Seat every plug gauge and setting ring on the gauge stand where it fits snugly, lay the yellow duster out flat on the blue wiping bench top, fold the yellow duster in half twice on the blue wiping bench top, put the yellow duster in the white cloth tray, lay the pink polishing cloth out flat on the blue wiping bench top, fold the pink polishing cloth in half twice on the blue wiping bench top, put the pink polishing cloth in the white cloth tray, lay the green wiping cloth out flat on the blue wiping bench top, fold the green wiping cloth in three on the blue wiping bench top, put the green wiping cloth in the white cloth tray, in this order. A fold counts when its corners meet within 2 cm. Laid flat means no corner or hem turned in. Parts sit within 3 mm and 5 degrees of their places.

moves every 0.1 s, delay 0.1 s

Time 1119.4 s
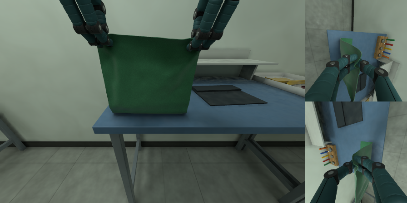C529 R523500315496584555500555416000t500494646i512502647m488504647e600456277 L472497316503584554500446584000t500507646i512495648m488496646e404420264 E500529

R497508497500503500500 L497508502500502500500
R498508500 L498509504500502500500
R499509504499501500500 L499509506
R500508507 L500508507
R500508508 L500508507499500500500
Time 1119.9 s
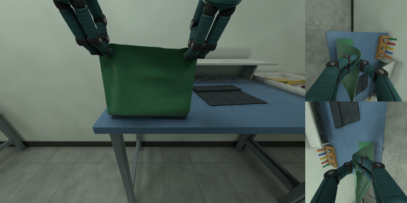C529 R522504315498584554497554416000t500494646i512502647m488504647e598458278 L471501317505584554503445584000t500507646i512495648m488496646e403422265 E500529

R501508508 L500508507e504502503
R501508508499500500500 L500507508
R500507508 L500506508
R500511507 L500511508499500500500
R500508508 L500508509499500500500
